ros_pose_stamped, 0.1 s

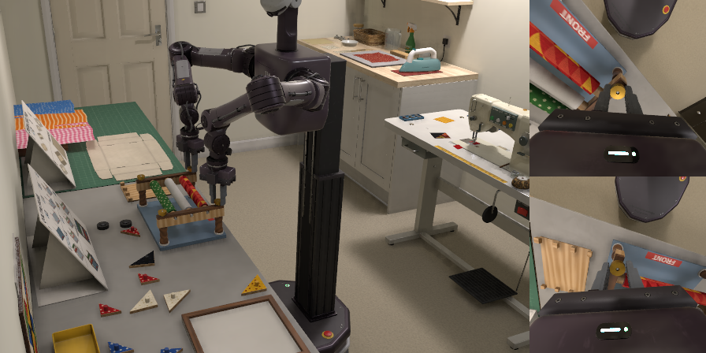R 369 -143 139, 0 0 -100, -37 93 0, 29. L 368 157 139, 0 0 -100, -66 75 0, 25. Base. Camera 934 1789 997, -37 -83 -41, -91 40 1
right_pose: {position: {x: 0.3690, y: -0.1433, z: 0.1391}, orientation: {x: 0.186, y: -0.983, z: 0.001, w: 0.000}}
right_gripper: {position: 0.0295}
left_pose: {position: {x: 0.3683, y: 0.1565, z: 0.1393}, orientation: {x: 0.354, y: -0.935, z: -0.001, w: 0.001}}
left_gripper: {position: 0.0252}
base: {forward: 0.0000, left: 0.0000, turn_left: 0.000}

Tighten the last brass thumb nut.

right_pose: {position: {x: 0.3688, y: -0.1429, z: 0.1378}, orientation: {x: 0.189, y: -0.982, z: 0.001, w: 0.001}}
right_gripper: {position: 0.0409}
left_pose: {position: {x: 0.3699, y: 0.1559, z: 0.1398}, orientation: {x: 0.357, y: -0.934, z: -0.002, w: 0.000}}
left_gripper: {position: 0.0412}
base: {forward: 0.0000, left: 0.0001, turn_left: 0.000}
